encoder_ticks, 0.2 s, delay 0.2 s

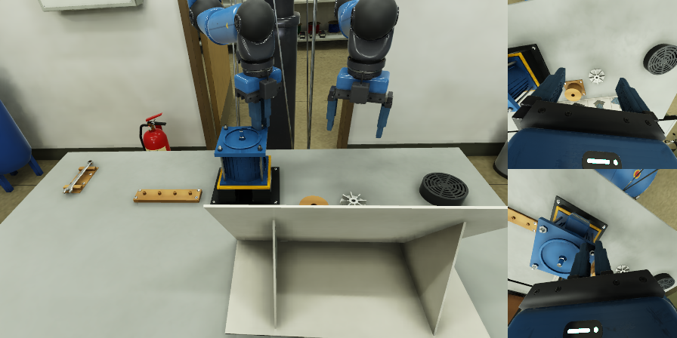R joints -28 4 100 0 -104 -10, 419 -39 165, 0 0 -100, -61 79 0, 14. L joints -7 5 101 0 -105 -13, 460 171 169, 0 0 -100, 34 94 0, 94. Torso joints 840. Camera 1042 -4 525, -78 -7 -63, -5 100 -6
1735,2098,3184,2048,862,1931,14,1972,2100,3192,2049,852,1900,94,840

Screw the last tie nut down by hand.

1733,2097,3187,2047,861,1932,8,1973,2099,3193,2049,852,1899,94,840
